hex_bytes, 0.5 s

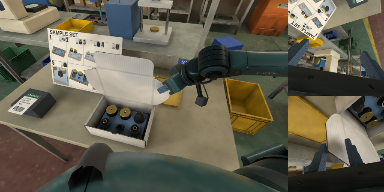R 79 349 352, -39 82 42, -73 0 -68, 38. L -410 93 353, -35 78 52, -84 -1 -55, 110. Base. Head -17 49. Camera 549, 0 75 66, 100 0 0

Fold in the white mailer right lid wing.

82684687C80E805816C98800800800800800800000800800800800800
